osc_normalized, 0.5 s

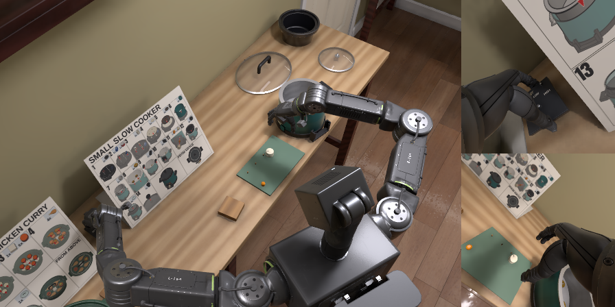R 562 -198 201, 0 0 -100, 87 50 0, 70, tips 13 -2 104, 20 81 105, 6 81 106, -9 34 55, -19 34 49. L 603 469 30, 0 0 -100, -90 -43 0, 78, tips 13 7 104, 20 -84 106, 6 -82 105, -8 -34 54, -18 -33 49. Base. Camera -250 439 1399, 53 -29 -80, -48 -88 0

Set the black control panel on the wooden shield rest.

[0.002, 0.000, -0.001, 0.000, 0.000, 0.000, -0.75, 0.000, 0.000, 0.000, 0.000, 0.000, 0.000, 0.000, 0.000, 0.000, 0.000, 0.000, 0.000, 0.000, 0.000, 0.000, -0.186, -0.071, 0.172, -0.001, 0.003, -0.015, -0.53, 0.001, -0.008, 0.000, 0.001, 0.019, 0.000, 0.000, 0.019, 0.000, 0.000, 0.000, -0.017, 0.004, 0.000, -0.017, 0.000, 0.000, 0.000]
